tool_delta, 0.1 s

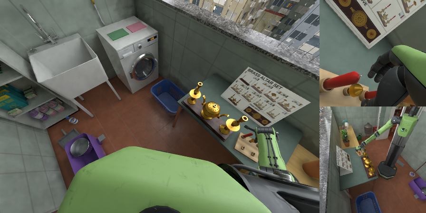R 679 752 151, 20 93 -32, 84 0 54, 42, tips 15 18 124, 24 75 126, 7 75 125, -10 40 66. Base. Camera 888, 0 88 48, 100 0 0

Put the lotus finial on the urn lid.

R505500511498500494501t500500500i500501500r500500500
